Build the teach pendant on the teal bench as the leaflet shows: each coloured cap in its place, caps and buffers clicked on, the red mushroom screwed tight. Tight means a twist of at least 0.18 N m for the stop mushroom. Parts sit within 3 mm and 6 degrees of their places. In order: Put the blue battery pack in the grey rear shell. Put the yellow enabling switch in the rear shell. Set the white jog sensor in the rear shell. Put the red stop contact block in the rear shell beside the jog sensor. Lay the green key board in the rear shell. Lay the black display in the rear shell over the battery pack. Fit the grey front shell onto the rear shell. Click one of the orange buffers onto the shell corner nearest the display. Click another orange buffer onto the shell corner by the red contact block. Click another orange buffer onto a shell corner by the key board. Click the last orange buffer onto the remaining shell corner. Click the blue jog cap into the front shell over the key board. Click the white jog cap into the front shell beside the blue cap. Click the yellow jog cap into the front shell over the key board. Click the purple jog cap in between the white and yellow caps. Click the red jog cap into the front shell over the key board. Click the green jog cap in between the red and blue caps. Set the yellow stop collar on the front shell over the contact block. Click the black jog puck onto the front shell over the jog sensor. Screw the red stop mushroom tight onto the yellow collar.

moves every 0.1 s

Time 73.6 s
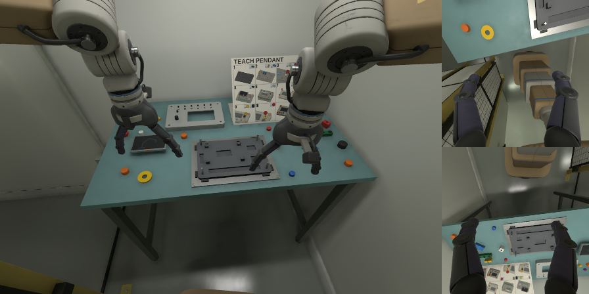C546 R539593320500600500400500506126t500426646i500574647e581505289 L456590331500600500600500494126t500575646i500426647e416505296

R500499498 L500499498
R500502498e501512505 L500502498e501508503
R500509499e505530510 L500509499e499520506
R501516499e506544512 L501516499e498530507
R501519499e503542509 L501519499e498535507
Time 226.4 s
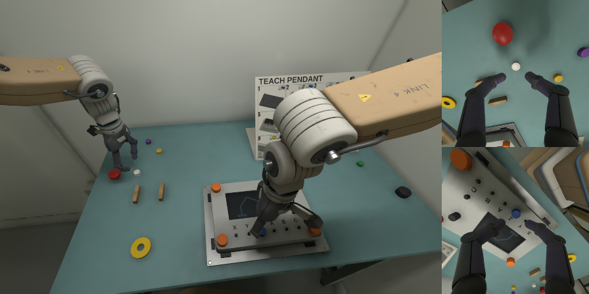C546 R528616297500600500431500427034t500474646i500525647e576522297 L425625351500600500514500599033t500525646i500476647e409531303

L501515498
L502523499e507522504
L502525499e507526503
L502522498
L501515499
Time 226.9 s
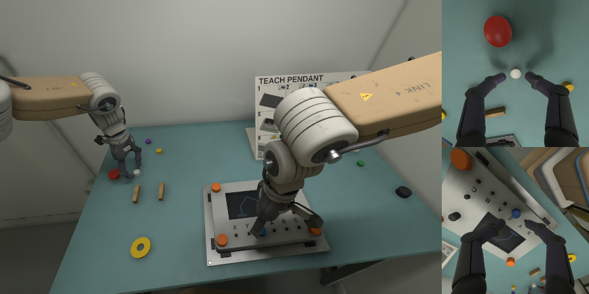C546 R528616297500600500431500427034t500474646i500525647e576522296 L426636351500600499514500599033t500525646i500475647e411540304

R501499499 L501507498
L501501498
hold
hold
L500498498t500495500i500505500
hold
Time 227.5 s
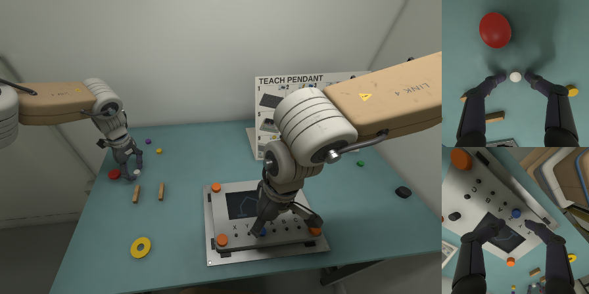C546 R528616297500600500431500427034t500474646i500525647e576522296 L426638351500600500514500599028t500523646i500477647e412542305

L500499498t500495500i500505500
Lt500495500i500505500
Lt500495500i500505500
Lt500495500i500505500
Lt500498499i500503499
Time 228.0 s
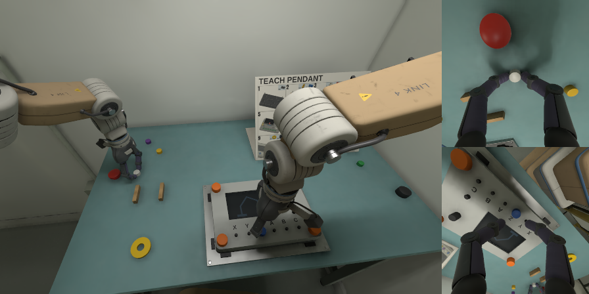C546 R528616297500600500431500427034t500474646i500525647e576522297 L426638351500600500514500599019t500517647i500482647e411542305

Lt500498498i500504498
L501498498
L502490497t500496499i500505499
L506481494500499500500
L517478483500496500500
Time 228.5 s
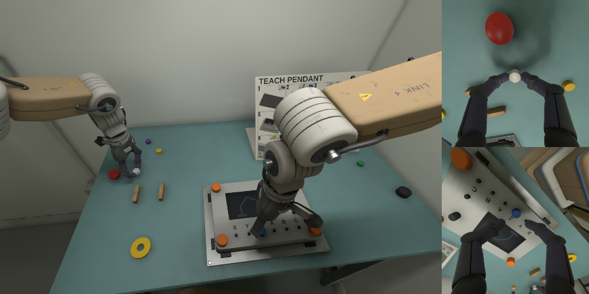C546 R528616297500600500431500427034t500474646i500525647e576522296 L427634350500600500513500599018t500517646i500482647e410539304

L530481472500493500500
L536485465500491500500
L539487463499491500500
L540489462499491500500
L541490461499491500500e513492504
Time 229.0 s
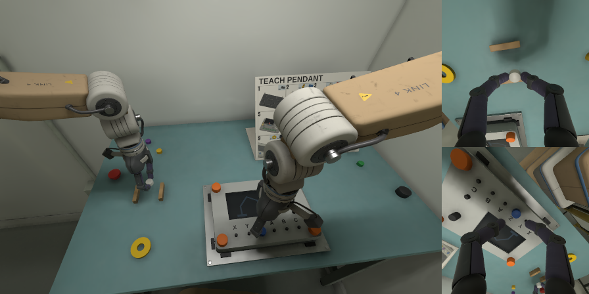C546 R528616297500600500431500427034t500474646i500525647e576522297 L447627332500600501497499600018t500517646i500482647e407535303

L542490460498491500500e521488505
L541490461498491500500e524491506
L541490462499491500500e526491506
L541489462499490500500e532489505
L540490461499490500500e534492504
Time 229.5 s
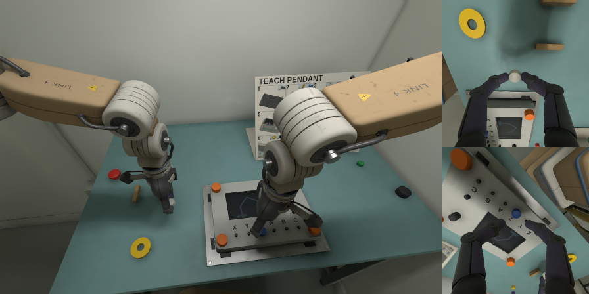C546 R528616297500600500431500427034t500474646i500525647e576522297 L468622313499600500480500598018t500517646i500482647e419529306

L538490464499491499500e535489501
L530492472499494499500e528490500
L520495480499495500500e520495500
L510497489
hold
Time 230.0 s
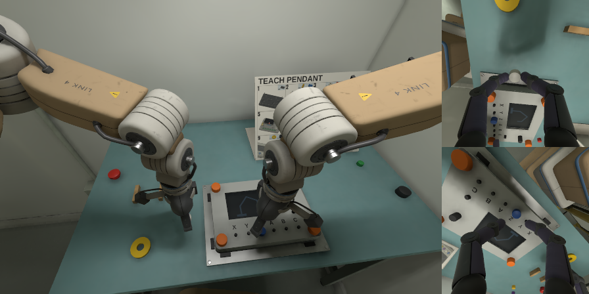C546 R528616297500600500431500427034t500474646i500525647e575522297 L479620302500600499471500596018t500517646i500482647e432525306

hold
hold
L500498499
hold
B500500494
B500500483
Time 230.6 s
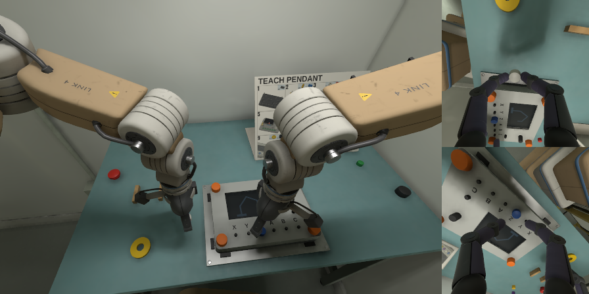C546 R528616297500600500431500427034t500474646i500525647e576522297 L479620302500600499471501596018t500517646i500482647e432525306

B500500470
B500500458
B500500448
Lt500498500i500506498 B499500437
B499499430
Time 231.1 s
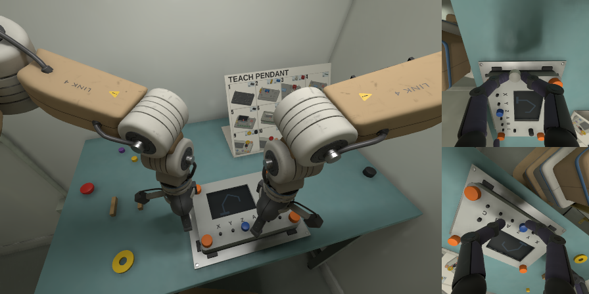C546 R528616297500600500431500427034t500474646i500525647e576522296 L479620302500600499471501596018t500517646i500482647e432525306

B500499424
B500500423
B499500422
B499499423
Lt500496498 B500499427
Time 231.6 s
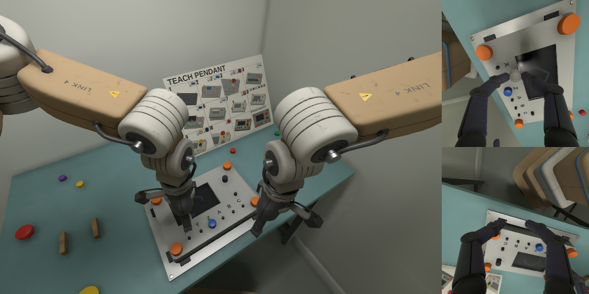C546 R528616297500600500431500427034t500474646i500525647e576522297 L479620302500600499472501596018t500518647i500483647e432525306

B500500433
B500500440
B500500450
B500500461
B499500474
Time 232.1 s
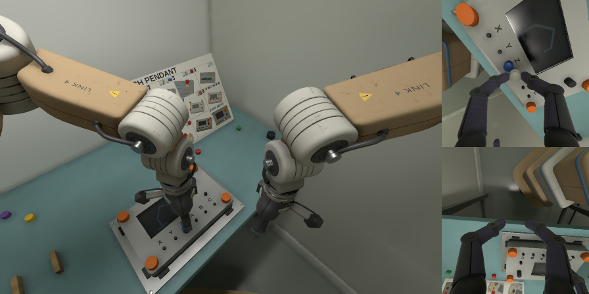C546 R528616297500600500431500427034t500474646i500525647e576522297 L479620302500600499472501596018t500517646i500483647e432525306

B500500486
hold
hold
hold
hold
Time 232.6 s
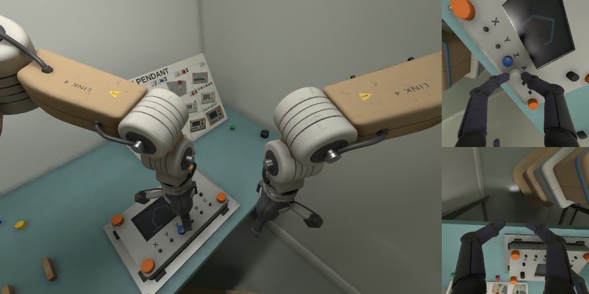C546 R528616297500600500431500427034t500474646i500525647e576522297 L479620302500600499472501596018t500517646i500483647e432525306

hold
L500499499
L502503500t500494498i500509497
L504507501t500490496i500515494
L505509502t500488496i500517493
L505509502
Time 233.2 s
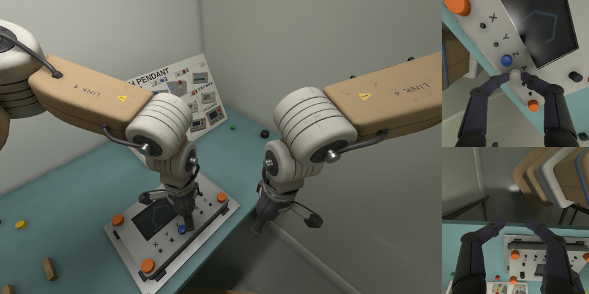C546 R528616297500600500431500427034t500474646i500525647e576522297 L480622303500600499471501596016t500517646i500484646e434528306

L504510500
L501509499
L500506499
hold
hold
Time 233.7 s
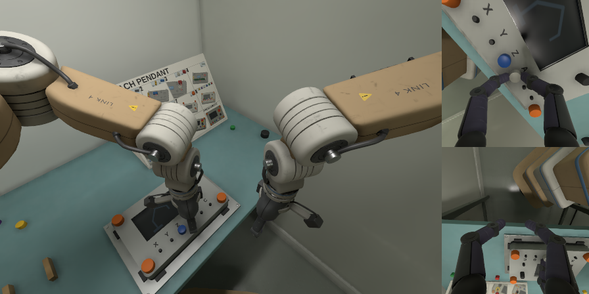C546 R528616297500600500431500427034t500474646i500525647e576522297 L481627304500600499472501596016t500516646i500483646e435531307

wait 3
L500499500
hold
hold
Lt500492497i500513496
L500498499t500497499i500504499
Lt500501500i500499500
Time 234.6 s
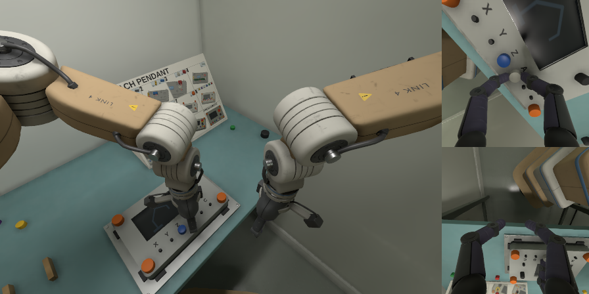C546 R528616297500600500431500427034t500474646i500525647e576522297 L482626304500600499472501596017t500517646i500483647e435531307

L500497499t500503500i500497500
L499492500t500505500i500496500
L498486503t500509500i500492500
L496489511t500506500i500494500
L494495518i500497500
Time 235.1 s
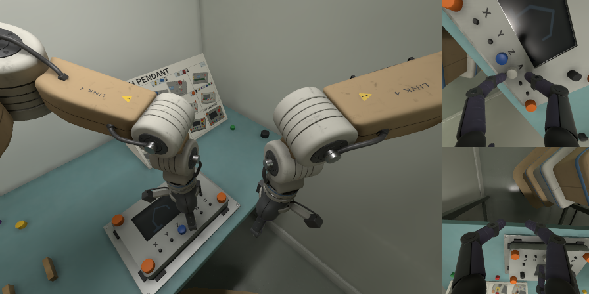C546 R528616297500600500431500427034t500474646i500525647e576522297 L481623306500600499471501596033t500525646i500475647e433528307

L496503513
L498508505
L499510500
L499511500
L499511500
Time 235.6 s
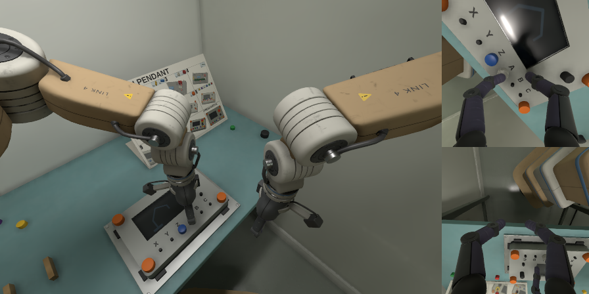C546 R528616297500600500431500427034t500474646i500525647e576522297 L480625310501600498472502596034t500526646i500475644e432530308

L499509501
L499501501i500499504
L500494498i500499505
L503494488i500500504
L506497479
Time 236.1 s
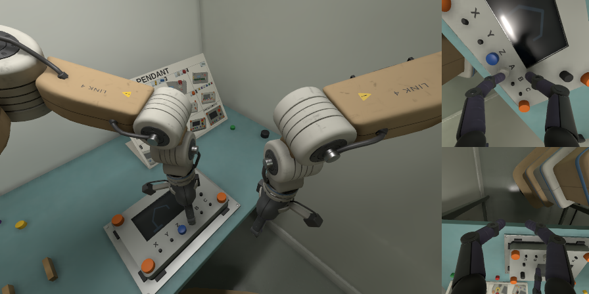C546 R528616297500600500431500427034t500474646i500525647e576522296 L480623308500600498471502596035t500526646i500474648e433529306

L505504482i500501499
L502511491
L500510497
Li500500499
hold
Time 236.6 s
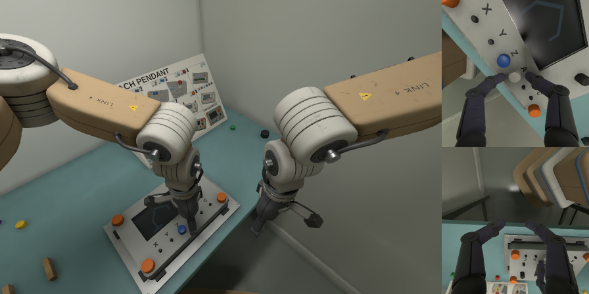C546 R528616297500600500431500427034t500474646i500525647e576522297 L481627304500600499472501596033t500525646i500475647e435531307

hold
Lt500495500i500505500
hold
Lt500495500i500505500
Lt500495500i500505500
Lt500495500i500505500
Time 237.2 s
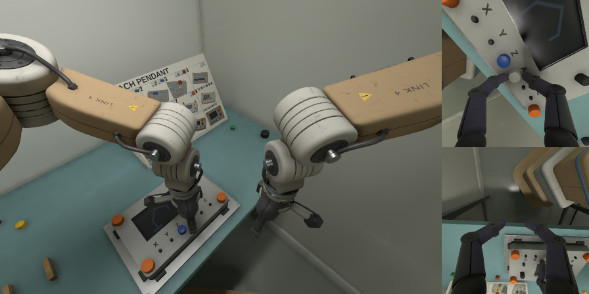C546 R528616297500600500431500427034t500474646i500525647e576522297 L481627304500600499472501596022t500519646i500481647e435531307

Lt500495500i500505500
Lt500497500i500500499
L500499499t500496498i500507497
Lt500492497i500513495
Lt500489495i500518493
L500498499
L500497499i500517494
L500496499
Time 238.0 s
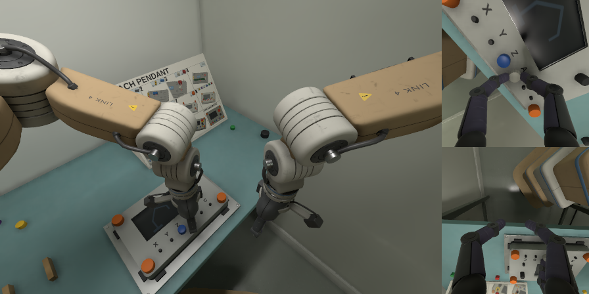C546 R528616297500600500431500427034t500474646i500525647e576522297 L481627304500600499472501596016t500516646i500483646e435531307

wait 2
Lt500492497i500513495
L500498499t500497499i500504499
Lt500501500i500499500
L500497499t500503500i500497500
L498489499t500505500i500495500e497491499
L494482499t500508500i500493500e493485498
L478482499i500495500
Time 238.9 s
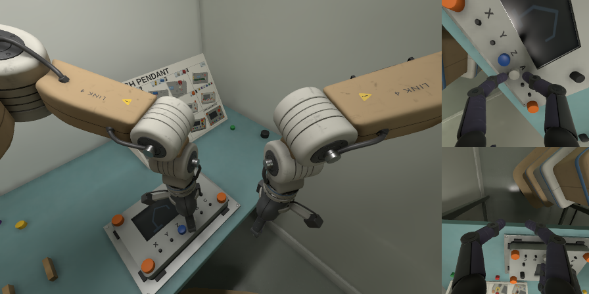C546 R528616297500600500431500427034t500474646i500525647e576522297 L480623304500600499471501596028t500522646i500477647e433528306

L461487499
L450493499
L446497499
L444499499
L444499500e448498481
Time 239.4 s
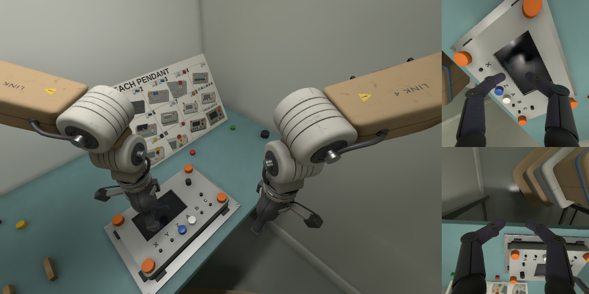C546 R528616297500600500431500427034t500474646i500525647e576522297 L456620304501600499471501596034t500526646i500475647e408526302

L445499500
L446499499
L446498499
L445498499
L447499499
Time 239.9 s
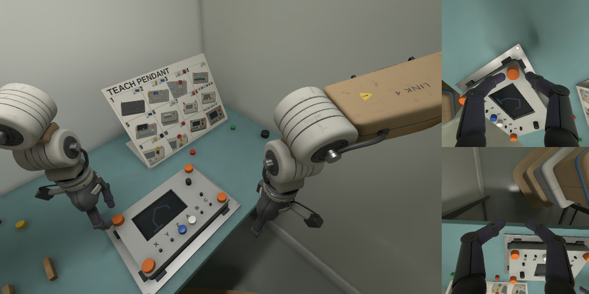C546 R528615297500600500431500427034t500474646i500525647e576522297 L426619304501600499472501596034t500526646i500475647e382527286

L446499499e467506464
L445498500501501501500e470506462
L446498500
L447498499
L446498500
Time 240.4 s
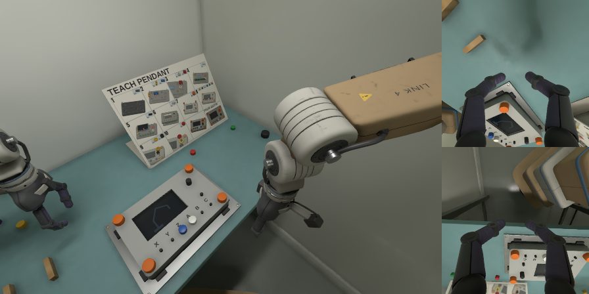C546 R528616297500600500431500427034t500474646i500525647e577522297 L398620304501600500472501596034t500526646i500475647e367532266

L445498500
L446498500
L447498500
L448499501
L451502501
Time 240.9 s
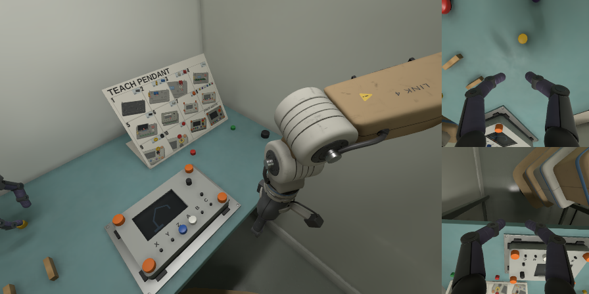C546 R529616297500600500431500427034t500474646i500525647e577522297 L369620304501600500472501596034t500526646i500475647e362537254

L457506500
L474509500
L488509500
L497505501
hold
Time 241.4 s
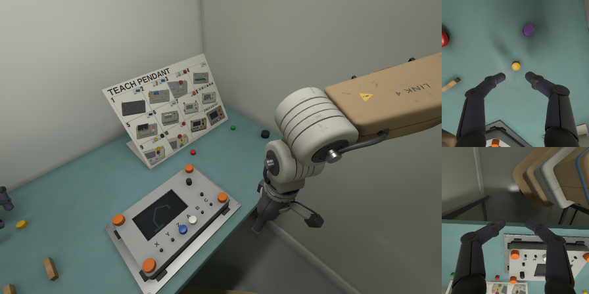C546 R529616297500600500431500427034t500474646i500525647e577522297 L356625304501600500472501596034t500526646i500475647e362538255

hold
hold
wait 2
L503497500
hold
hold
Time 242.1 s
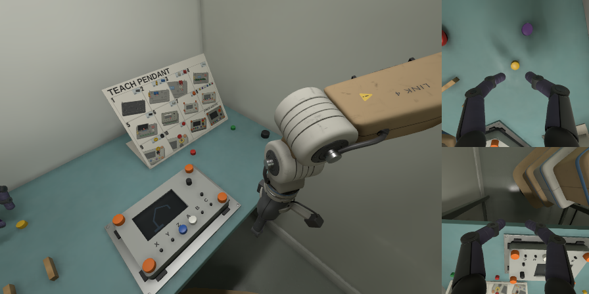C546 R529616297500600500431500427034t500474646i500525647e577522297 L357625305500600500472500596034t500526646i500475647e362538255

hold
L501507498
L501516498
L501522499
L501524499
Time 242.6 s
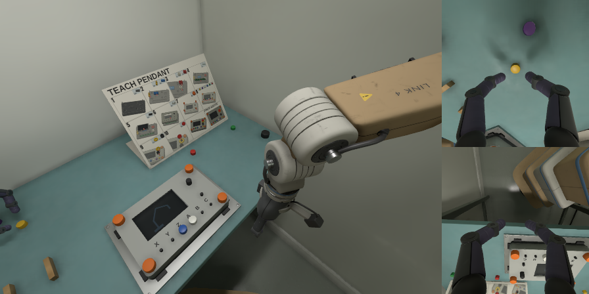C546 R529616297500600500431500427034t500474646i500525647e577522297 L357631305500600499472500596034t500526646i500475647e363539257

L502521499
L501515498e502508505
L501507498e501507502
hold
hold
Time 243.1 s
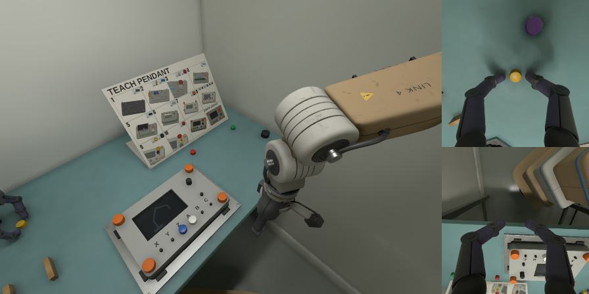C546 R529615297500600500431500427034t500474646i500525647e577522297 L357638305500600500472500596034t500526646i500475647e363542258

hold
Lt500495500i500506500
hold
L501499499t500495500i500506500
Lt500495500i500506500
Lt500495500i500506500
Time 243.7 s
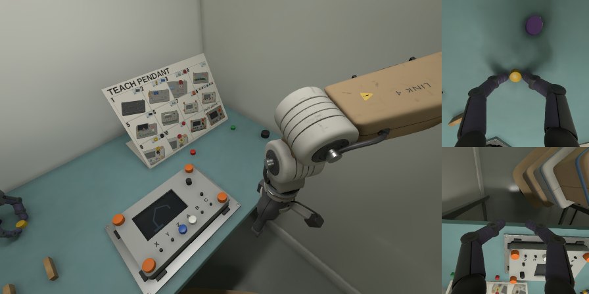C546 R529615297500600500431500427034t500474646i500525647e577522297 L357638305500600500472500596022t500519646i500481647e363542258

Lt500495500i500506500
Lt500498499i500504499
Lt500498499i500505498
L501498499
L503490500
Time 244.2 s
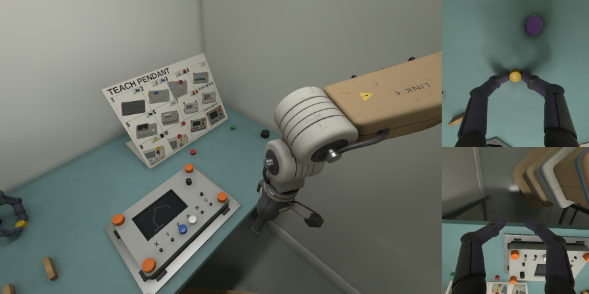C546 R528616297500600500431500427034t500474646i500525647e577522297 L357638305500600500472500596018t500518646i500483647e363542258

L508482501t500497499
L523480506
L539483511
L549488515
L552492516
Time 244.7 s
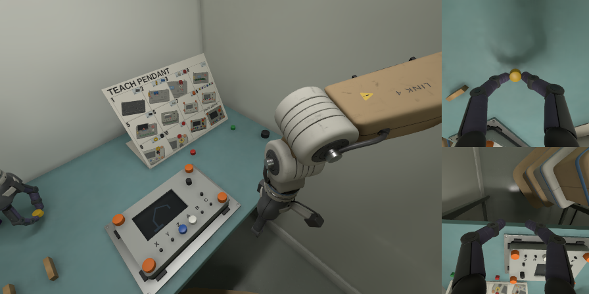C546 R529615297500600500431500427034t500474646i500525647e577522297 L374630311499600500472500596018t500518646i500483647e364539261

L554493517
L553493516
L553494515e519494533
L554493515e522493534
L555493513e526495534
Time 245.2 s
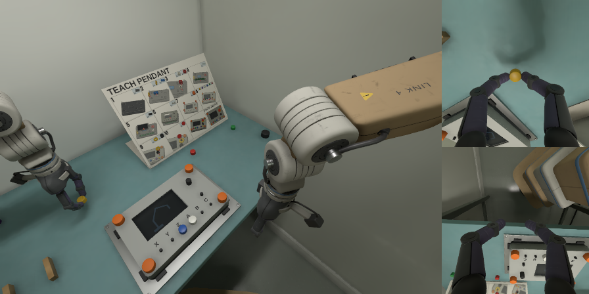C546 R528615297500600500431500427034t500474646i500525647e577522297 L401627320499600500472500596018t500518646i500483647e373536278

L554493510e528495532
L556493508e534491533
L556493507e535490531
L556493503e536494528
L555493501e538496525
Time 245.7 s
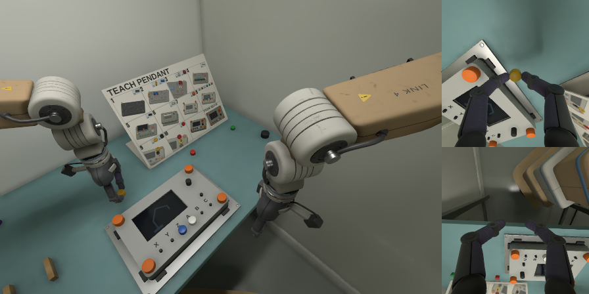C546 R528616297500600500431500427034t500474646i500525647e576522297 L430625323500600500472500596018t500518646i500483647e390533294

L557493499e543492524
L556493497e545492521
L557493494e546495518
L556493492e545497514
L555493490e546497511
